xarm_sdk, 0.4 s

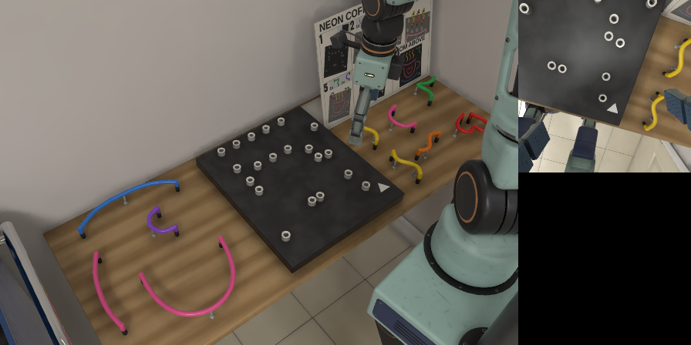R 365 -151 982, 0 -1 -100, 42 -91 1, 138. Base. Camera -51 547 1695, 48 -46 -75, -69 -72 0
arm.set_servo_cartesian([364.7, -150.6, 982.3, 179.7, 0.1, 25.1])
arm.set_gripper_position(850)
base.move(0.0, 0.0, 0.0)

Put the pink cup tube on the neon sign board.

arm.set_servo_cartesian([365.3, -137.5, 978.1, 180.2, 0.0, 26.8])
base.move(0.1, 0.0, 0.0)
